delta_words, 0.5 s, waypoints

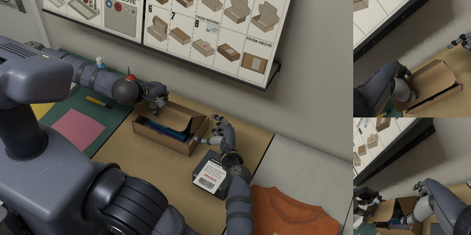R 75 986 799, -72 29 62, 61 -15 78, 58, tips 15 -3 124, 15 96 125, 6 44 74, -10 40 66, -21 39 59. L -72 967 872, 13 99 7, -48 13 -87, 24, tips 15 -20 125, 15 -74 125, 6 -43 74, -10 -40 66, -21 -39 59. Base. Camera 1135, -2 76 65, 100 2 0

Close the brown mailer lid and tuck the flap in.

R right 4 up 12 near 12 tipaway 0 close 1t500501500i500500501r500500500l500500500 L left 1 down 11 near 3 tipaway 10 tipright 5 close 1t500500499i500501500m500500500r500500500l500500500 B500500500
